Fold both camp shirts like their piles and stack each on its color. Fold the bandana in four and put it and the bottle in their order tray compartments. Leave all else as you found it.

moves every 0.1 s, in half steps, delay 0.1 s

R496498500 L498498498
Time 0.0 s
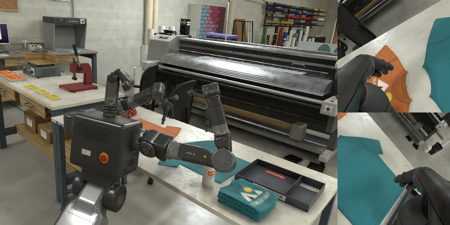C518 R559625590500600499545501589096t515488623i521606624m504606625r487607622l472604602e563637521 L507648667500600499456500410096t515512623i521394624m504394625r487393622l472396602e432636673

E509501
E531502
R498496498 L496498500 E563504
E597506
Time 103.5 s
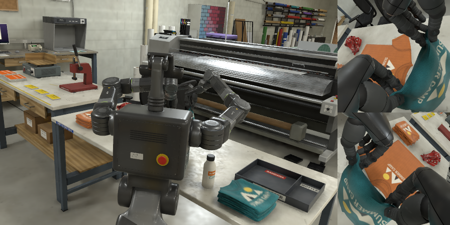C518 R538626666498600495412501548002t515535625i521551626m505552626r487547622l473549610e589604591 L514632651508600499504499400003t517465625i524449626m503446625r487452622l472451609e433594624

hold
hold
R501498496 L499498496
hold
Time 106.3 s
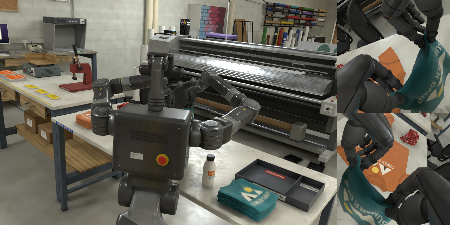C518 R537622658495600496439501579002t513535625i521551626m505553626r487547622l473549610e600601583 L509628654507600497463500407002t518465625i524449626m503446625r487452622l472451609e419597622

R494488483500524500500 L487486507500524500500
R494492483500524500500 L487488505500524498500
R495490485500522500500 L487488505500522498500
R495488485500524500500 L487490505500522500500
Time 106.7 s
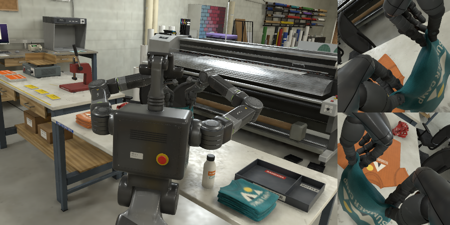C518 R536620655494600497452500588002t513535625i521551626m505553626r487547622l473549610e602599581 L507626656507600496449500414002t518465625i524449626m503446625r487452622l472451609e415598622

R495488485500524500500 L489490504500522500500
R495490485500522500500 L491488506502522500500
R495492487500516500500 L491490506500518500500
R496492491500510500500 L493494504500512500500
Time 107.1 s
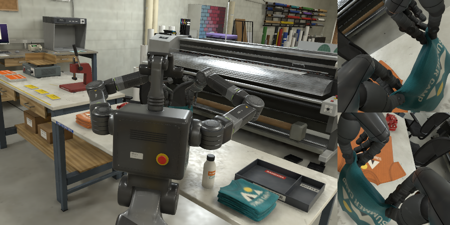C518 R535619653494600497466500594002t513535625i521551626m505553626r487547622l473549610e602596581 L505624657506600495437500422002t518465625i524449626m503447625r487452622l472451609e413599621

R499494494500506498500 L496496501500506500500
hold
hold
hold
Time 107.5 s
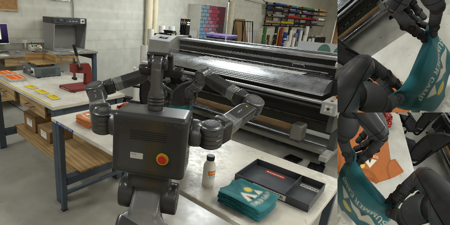C518 R535618652494600497470501595002t512535625i521551626m505553626r487547622l473549610e602596581 L504624658506600495434500425002t518465625i524448626m503447625r487453622l472451609e413599621

hold
hold
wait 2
B499499495
B498497486
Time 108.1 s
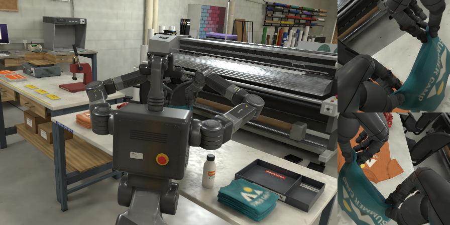C518 R535618652494600497470501595002t512535625i521551626m505553626r487547622l473549610e602596580 L505624657506600495434500425002t518465625i524448626m503447625r487453622l472451609e413599621

R501498496 B498495476
B497493467
B495492459
B494491451
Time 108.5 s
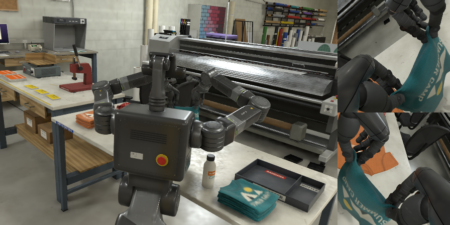C518 R548618646494600498478501598002t512535625i521551626m505553626r487547622l473549610e609596568 L519624654506600494427500431002t518465625i524448626m503447625r487453622l472451609e424599626

B494489443
B493487436
B492486431
B491486426
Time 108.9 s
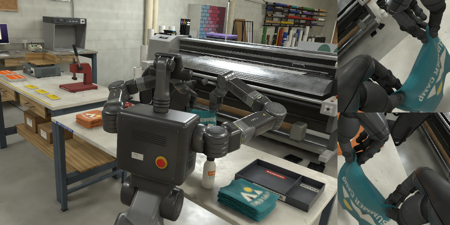C518 R573618630494600499496501600002t512535625i521550626m505553627r487547622l473549610e619596542 L545624643504600493416500445002t519465625i524448626m503447625r487453622l472451609e447599632

B490485422
Li495518492 B490484418
B490484414
B490484414
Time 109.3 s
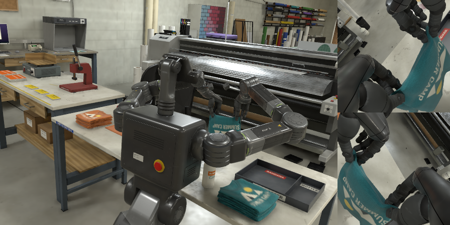C518 R600618602494600500520501598002t511535625i521550626m505554627r487547622l473549610e624596507 L576624621503600493406500466002t518464624i521447626m503447625r487453622l472451609e479599634

Lt501470487i498520492m501507497 B490484415
B490484415
Rm500489494 Li498521491 B490484415
Lt500470486m501508496 B490484418
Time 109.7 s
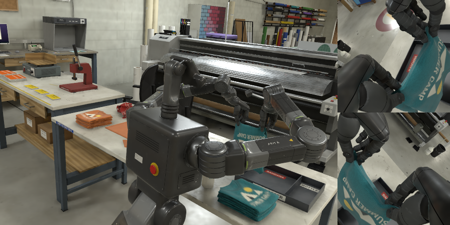C518 R621618567494600502543501590001t510535625i521550625m505554627r487547622l473549610e621596469 L603624592501600492400500491001t519463625i522447626m503447625r487453622l472451609e511599628

Lt500469486i497520491 B491485423
B491486427
B492487433
B493488438
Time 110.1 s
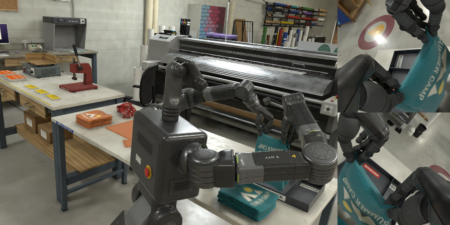C518 R631618534495600503561501579001t510535625i521550625m504554627r487547622l473549610e610596438 L619624562499600492401500512001t519462625i521446627m503448625r487453621l472451609e537599617

B494489446
Rt509533486 B495491454
B495492462
B497494471
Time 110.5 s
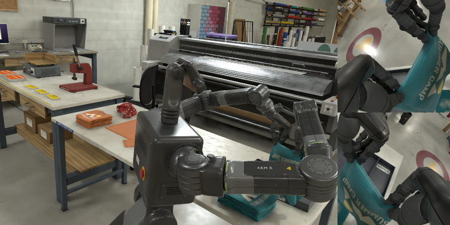C518 R635618511495600504572501570001t509536625i521549625m504554627r487547622l473549610e600596419 L626624540498600493403500526000t519462625i521446627m503448625r487453621l472451609e552599606

B498496480
B499498489
hold
hold
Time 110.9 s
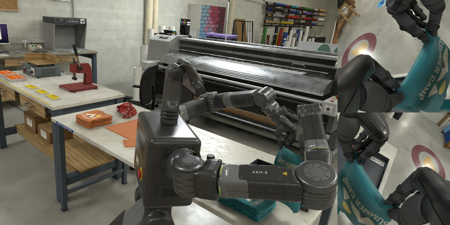C518 R635618505495600504574501567001t509536625i521549625m504554627r487547622l473549610e597596414 L627624534498600493404500529000t519462625i521446627m503448625r487453621l472451609e556599603

hold
hold
hold
hold
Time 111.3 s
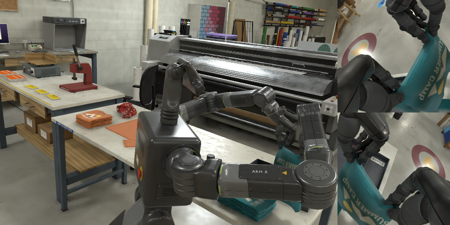C518 R635618505495600504574501567001t509536625i521549625m504554627r487547622l473549610e597596414 L627624535498600492404500529000t519462625i521446627m503448625r487453621l472451609e556599603

R498498500
hold
hold
hold
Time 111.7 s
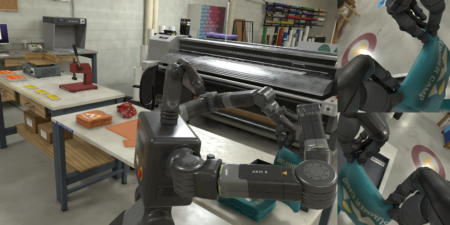C518 R635618505495600504574501567001t509536625i521549625m504554627r487547622l473549610e597596414 L627624535498600492404500529000t519462625i521446627m503448625r487453621l472451609e556599603

hold
hold
hold
hold
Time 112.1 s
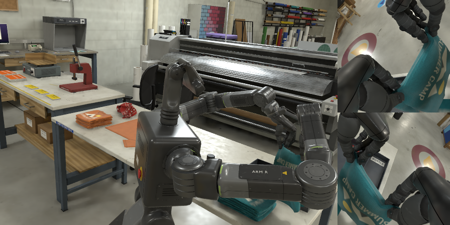C518 R635618505495600504574501567001t509536625i521549625m504554627r487547622l473549610e597596414 L627624535498600492404500529000t519462625i521446627m503448625r487453621l472451609e556599603

hold
hold
hold
hold
hold
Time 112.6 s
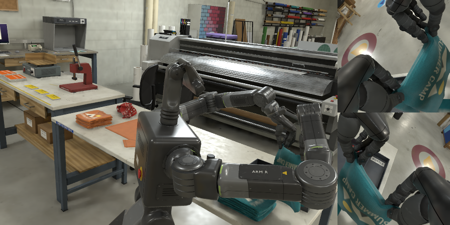C518 R635618505495600504574501567001t509536625i521549625m504554627r487547622l473549610e597596414 L627624535498600492404500529000t519462625i521446627m503448625r487453621l472451609e556599603

hold
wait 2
R491494504500504500500 L495496503500504500500
R482492508500508500500 L494492509500508500500
R470488516500514500500 L490488518500514500500
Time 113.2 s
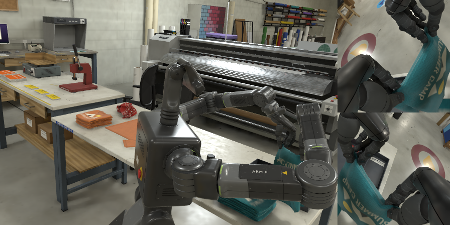C518 R634618506495600504576501565001t509536625i521549625m504554627r487547622l473549610e597595415 L627623535497600492405500531000t519462625i521446627m503448625r487453621l472451609e556599604

R461488520500520500500 L487484524500520500500
R454484525500524498500 L483484529500524500500
R449486528500524500500 L481484529500526500500
R446486529500524500500 L479486530500526500500
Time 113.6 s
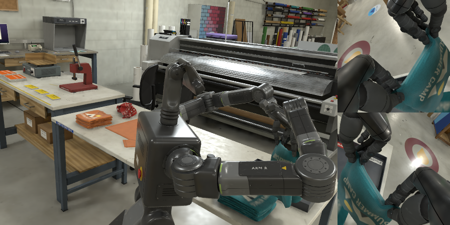C518 R626616510496600505584500554001t508536625i521549625m504554627r487547622l473549610e597591418 L624621540496600493411500545000t519462625i521446627m503448625r487453621l472451609e553600607

R449486528500526500500 L477484528500526500500
R447488527498526500500 L477484528500526500500
R447488527498526500500 L475484527500526500500
R447490527500526500500 L475488527500526500500
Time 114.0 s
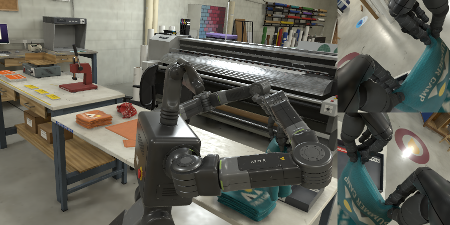C518 R616614515497600505592500539001t508536625i521549625m504554627r487547622l473549610e598586426 L620618546495600494420500559000t519462625i521446627m503448625r487453621l472451609e550602610

R449490528500526500500e495466548 L475490527500526500500
R447492527500526500500 L474492525502526500500
R446494529500524500500 L474494525502524500500e485502513
R446494529500522500500 L472494525502522500500
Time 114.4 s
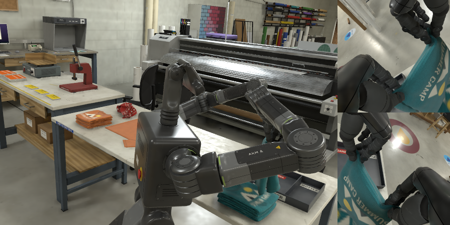C518 R606613521499600506597500522001t508536625i521549625m504554627r487547622l473549610e597580436 L615617551495600495431500572000t519462624i521446627m503448625r487453621l472451609e547603613

R447496527500520502500 L472496526502520502500
R447498525500518502500e485466548 L470498524502520502500
R447500525502518502500e478454544 L469500522502518502500
R445500527502518502500e470444544 L465498519502518502500
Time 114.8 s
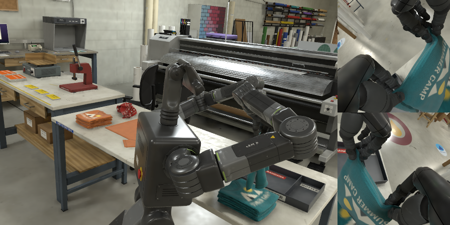C518 R597613527499600507600501510001t508536624i521549625m504554627r487547622l473549610e594574445 L610617556493600496441499581000t520462624i521446627m503448625r487453621l472451609e543604615

R443500526502518502500e465446548 L462498522502518502500
R441500528502518502500e461448549 L461498520502518502500
R443502526502518502500e459450548 L459500520502518502500
R443504526502516502500e462462551 L459500518502516502500
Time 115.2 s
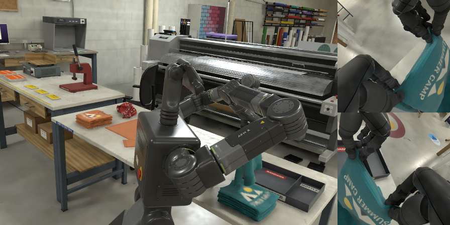C518 R586613533498600508600502497000t507536624i521549625m504555627r487547622l473549610e587564455 L602617560491600498451498587000t520461624i521445627m503448625r487453621l472451609e539605618

R443504526500516502500e460464553 L459502518502516502500
R443506528499516504500e453464553 L457502517502518502500
R443502528501518504500e446458551 L457502517503518503500
R443504526502516502500e444462547 L458504515503518503500
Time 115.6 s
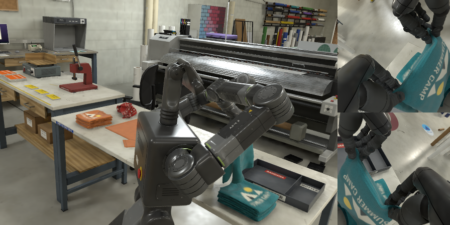C518 R576615538498600508599503486000t507536624i521549625m504555627r487547622l473549610e578557464 L594618564490599499462497592000t520461624i521445627m503448625r487453621l472451609e535606621

R448504523502516502500e453474547 L460504514502516500500
R459504520502512502500 L467506509502512500500
R472502514502508502500 L476502507502508500500
L489502502502504502500
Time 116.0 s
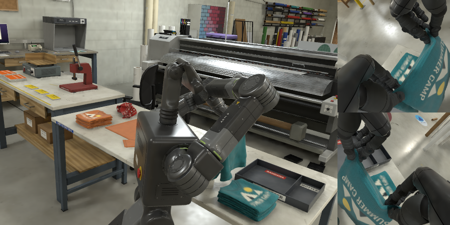C518 R567616543498600509597504477000t507536624i521549625m504555627r487547622l473549610e571553472 L588619566490599501470496595000t520461624i521445627m503448625r487453621l472451609e531607623

R494498499
R498498498500500500500
hold
R498498498 L498498498
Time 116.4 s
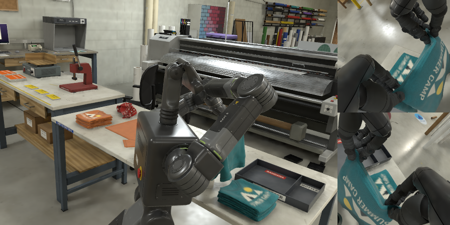C518 R567616543498600509597504477000t507536624i521549625m504555627r487547622l473549610e571553472 L588619567489599502470495595000t520461624i521445627m503448625r487453621l472451609e531607623

hold
hold
hold
hold
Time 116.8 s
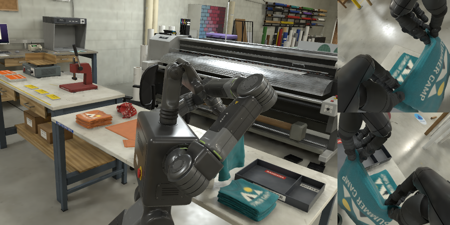C518 R567616543498600509597504477000t507536624i521549625m504555627r487547622l473549610e571553472 L587619567489599502470495595000t520461624i521445627m503448625r487453621l472451609e531607623

hold
hold
hold
hold
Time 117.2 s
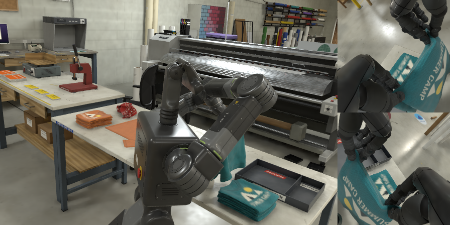C518 R567616543498600509597504477000t507536624i521549625m504555627r487547622l473549610e571553472 L587619567489599502470495595000t520461624i521445627m503448625r487453621l472451609e531607623

hold
hold
hold
hold
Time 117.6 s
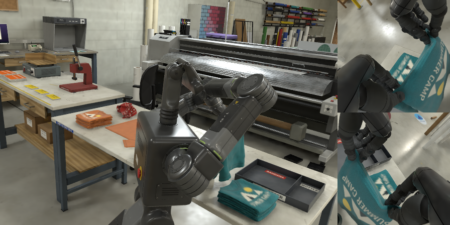C518 R567616543498600509597504477000t507536624i521549625m504555627r487547622l473549610e571553472 L588619567489599502470495595000t520461624i521445627m503448625r487453621l472451609e531607623

hold
hold
hold
hold
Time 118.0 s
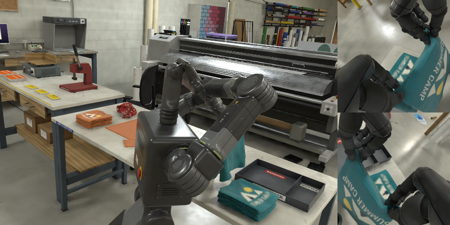C518 R567616543498600509597504477000t507536624i521549625m504555627r487547622l473549610e571553472 L588619567489599502470495595000t520461624i521445627m503448625r487453621l472451609e531607623

hold
hold
R501504494502500502500 L501504494
R504510491503500503500 L504510493502500502500
R511520488505500505500 L509522486505500505500
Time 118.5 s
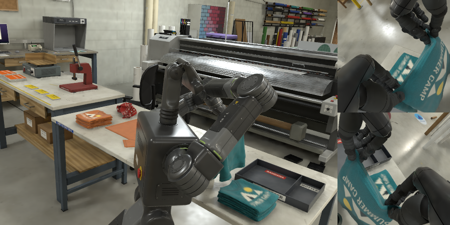C518 R567617543497599510597505477000t507536624i521549625m504555627r487547622l473549610e572554472 L588620566489599502470495595000t520461624i521445627m503448625r487453621l472451609e531607623

R516528485507500506500 L514528483507500506500
R521536480507502508500 L515534477507502506500
R521538478507502508500 L517536477507500508500
R521536478508500508500 L518536475507500508500
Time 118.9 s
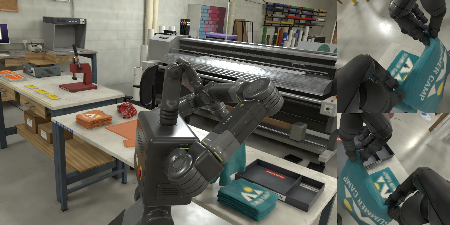C518 R570623540493599514597510477000t507536624i521548625m504555627r487547622l473549610e577557468 L590626563485599506471490595000t520461624i521445627m503448625r487453621l472451609e536609620

R519534478508500508500e539532472 L520534476508500508500
R522532476507500508500e546544469 L520532474507500506500
R523534472507500508500e544544469 L522532474507500506500
R525532473507500506500 L522532474507500506500
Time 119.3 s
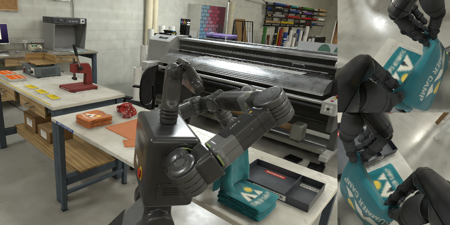C518 R575630537488598518596516477000t507536624i521548625m504555627r487547622l473549610e585564462 L594633559480597510471484595000t520461624i521445627m503448625r487453621l472451609e541611617

R523530472507500506500 L524530475507500508500
R523532472507500506500 L524528475507500506500
R523534470507500508500 L526528475507500506500
R525532471507500508500 L525528473507500506500
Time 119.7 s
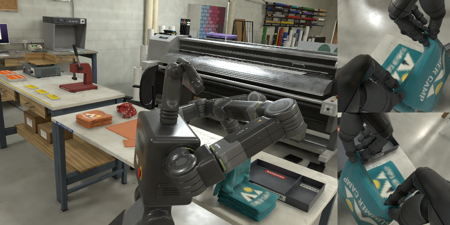C518 R579636532484596523595521478000t507536624i521548625m504555627r487547622l473549610e591570454 L599639555475596514472479594000t520461624i521445627m503448625r487453621l472451609e548612612

R527530469507500508500 L525528471507500508500
R527528469507500508500 L525528473507500506500
R529528470507500506500 L525526473507500506500
R527530471507500506500 L525528473507500506500
